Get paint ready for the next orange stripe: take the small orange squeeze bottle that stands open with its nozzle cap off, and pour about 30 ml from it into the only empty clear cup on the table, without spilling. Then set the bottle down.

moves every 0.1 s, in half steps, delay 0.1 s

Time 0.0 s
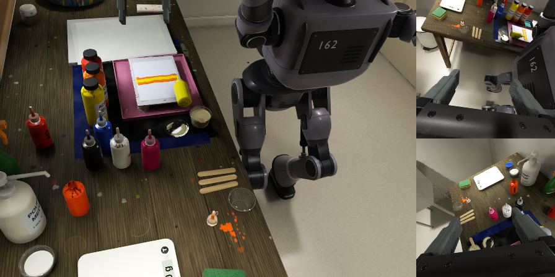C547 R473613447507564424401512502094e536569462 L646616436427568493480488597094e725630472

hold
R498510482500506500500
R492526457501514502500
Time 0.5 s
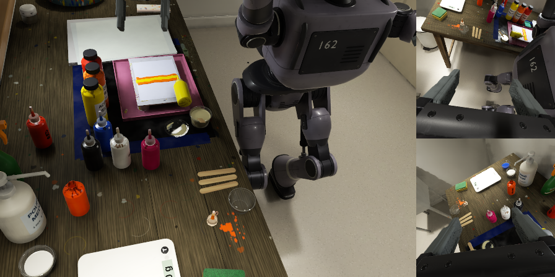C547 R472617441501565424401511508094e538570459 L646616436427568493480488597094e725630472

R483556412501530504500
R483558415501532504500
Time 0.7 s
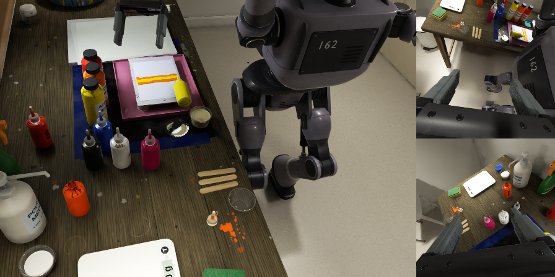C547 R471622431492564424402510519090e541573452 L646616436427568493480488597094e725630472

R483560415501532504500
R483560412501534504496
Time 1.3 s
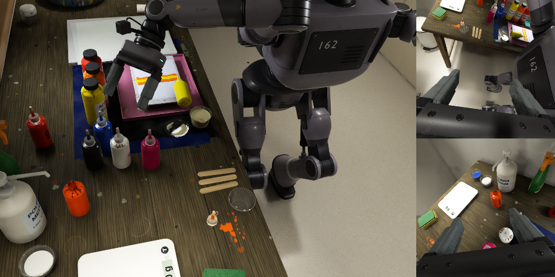C547 R464642404463565433415506553086e554591432 L646616436427568493480488597094e725630472

R480566422501538504500e534570465
R476566429501538504500e523572467
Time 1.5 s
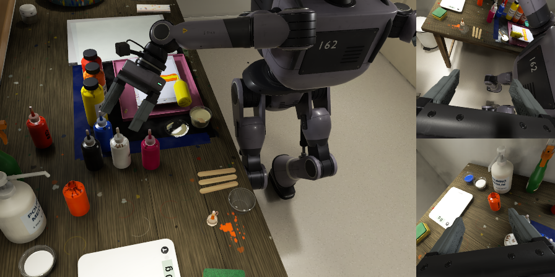C547 R462649395453565440424505564082e558599427 L646616436427568493480488597094e725630472

R472566439501538504500e511570470
R467568445501538504500e500564476
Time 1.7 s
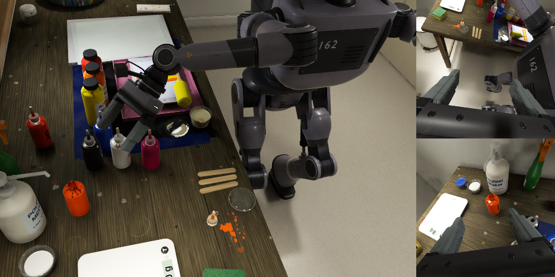C547 R459657388444564447433503574082e561607423 L646616436427568493480488597094e725630472

R464566454501538504500e488556479
R466562465501536504503e483550483
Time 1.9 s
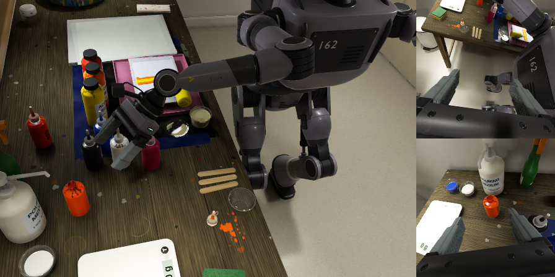C547 R456664382437564456445502583082e561614421 L646616436427568493480488597094e725630472

R471550476499530506500
R475540485499524506500
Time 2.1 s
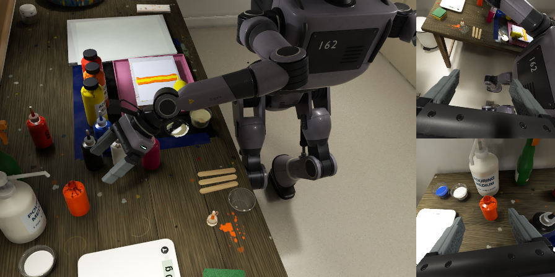C547 R452671379431563465456501590082e559619419 L646616436427568493480488597094e725630472

R483526492501516504500
R492510496501508502495
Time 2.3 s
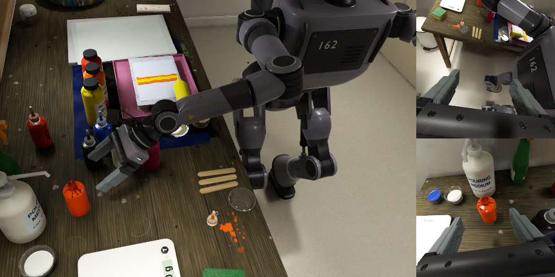C547 R450675378427561471463500593085e557624417 L646616436427568493480488597094e725630472

hold
hold
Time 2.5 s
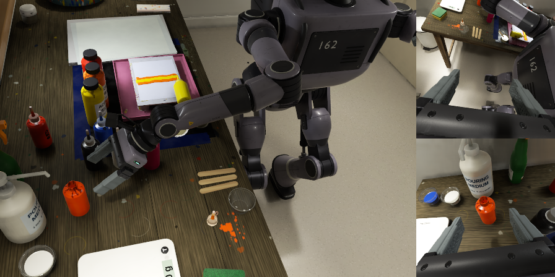C547 R449675378426561472465500594085e557627417 L646616436427568493480488597094e725630472

R500500500500500500505
hold
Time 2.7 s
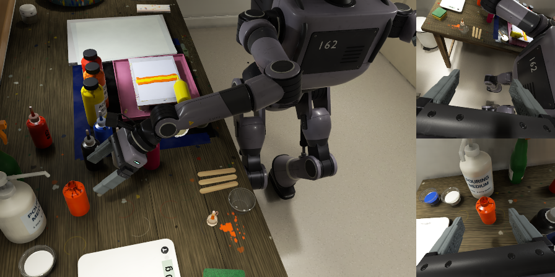C547 R449675378426561472465500594080e557627417 L646616436427568493480488597094e725630472

hold
R499504498
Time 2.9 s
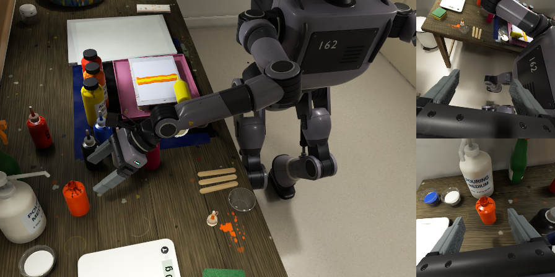C547 R449675378426561472465500594080e557627417 L646616436427568493480488597094e725630472

R488524494
R475546488
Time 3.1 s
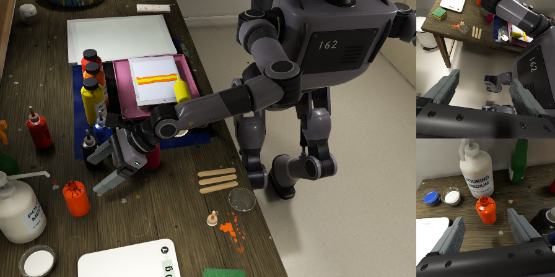C547 R449676377426561472465500594080e557628417 L646616436427568493480488597094e725630472

R463562484
R459568482
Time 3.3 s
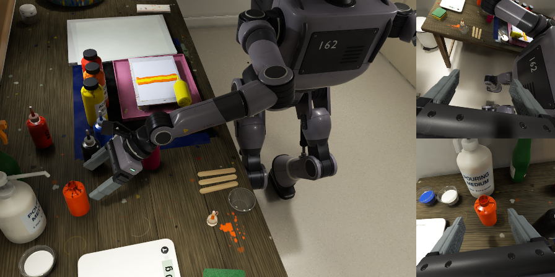C547 R446681376426561473465500594080e553631416 L646616436427568493480488597094e725630472

R458564481
R460552481
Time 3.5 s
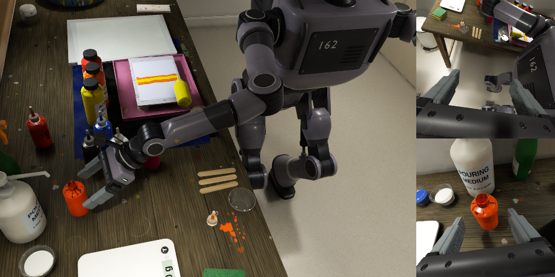C547 R441689374426561473465500594080e548637416 L646616436427568493480488597094e725630472

R464542486
R470532489
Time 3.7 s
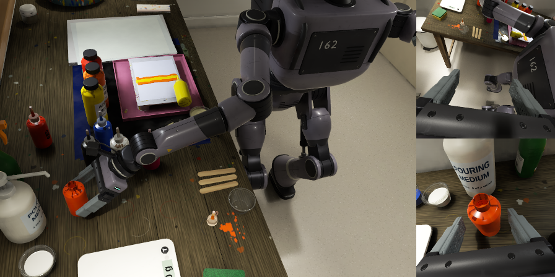C547 R437694372426561473465500594080e542642416 L646616436427568493480488597094e725630472

R477522491
R485516493
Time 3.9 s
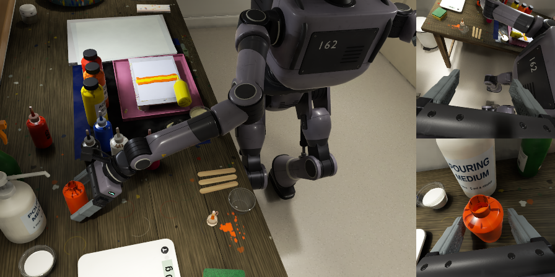C547 R434698371426561473465500594080e538646417 L646616436427568493480488597094e725630472

R493508497
hold
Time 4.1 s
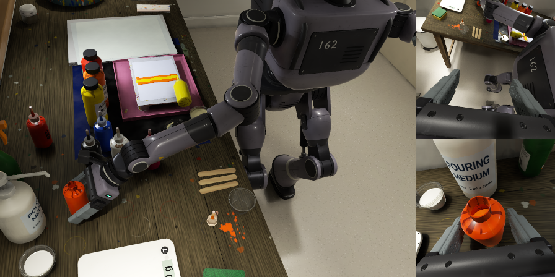C547 R432699371426561473465500594080e536648417 L646616436427568493480488597094e725630472

hold
R500498500500498500460
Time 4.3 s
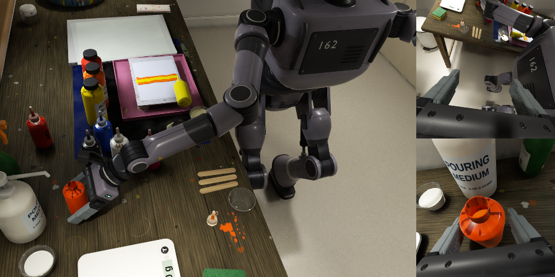C547 R432699371426561473465500594080e536648417 L646616436427568493480488597094e725630472

R500500500500498500460
R500500500500500500460
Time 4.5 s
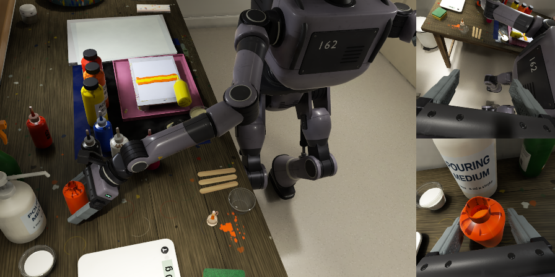C547 R432699371426561472464500593080e536647417 L646616436427568493480488597094e725630472

hold
R500500500500500500460
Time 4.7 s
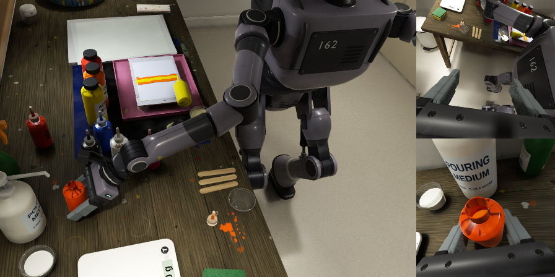C547 R432699371426561472465500594052e535647417 L646616436427568493480488597094e725630472

R500500500500500500490
R500500500500500500490
R500500500500500500490
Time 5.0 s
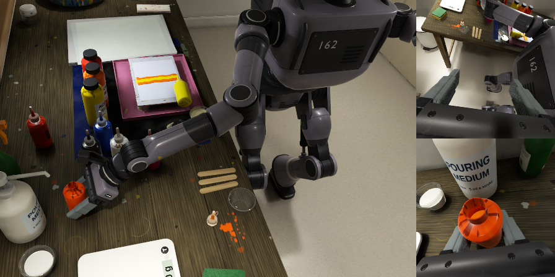C547 R432699371426561472465500594052e536647417 L646616436427568493480488597094e725630472

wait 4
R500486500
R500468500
